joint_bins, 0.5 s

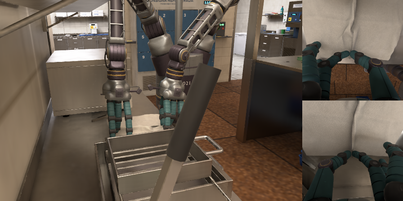R joints 27 37 -9 105 -33 23 -8, 581 -568 37, 7 -9 -99, 100 5 7, 0, tips 0 -19 233, 37 124 232, 0 8 235, -37 124 232. L joints -21 70 20 89 -46 36 71, 580 -324 28, -2 -21 -98, -100 -3 3, 0, tips 0 3 229, 37 -127 231, 0 -24 231, -37 -139 226. Torso joints 232. Camera 1651 -697 525, -91 26 -32, 28 96 -1

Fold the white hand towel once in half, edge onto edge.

119 123 128 120 132 145 134 0 128 128 128 128 128 128 128 128 128 128 128 128 126 114 129 135 128 127 126 0 128 130 129 128 129 129 128 125 130 128 133 130 128
